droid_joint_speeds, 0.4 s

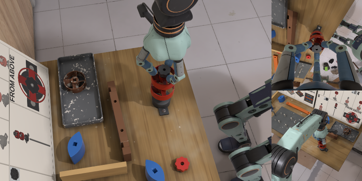R joints -4 8 101 -1 61 -165, 432 31 1006, 0 0 -100, -99 17 0, 30, tips 0 -24 146, 20 11 147, -19 12 147. Torso joints 206. Base. Camera 590 464 1684, -10 -50 -86, -97 22 -1

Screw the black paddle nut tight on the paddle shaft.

[0.00, 0.00, 0.00, 0.00, 0.00, 0.06, 0.92, 0.000, 0.008, -0.002, -0.009, -0.005, -0.004, 0.013, -0.009, -0.003, 0.000, 0.000, 0.000, 0.000]
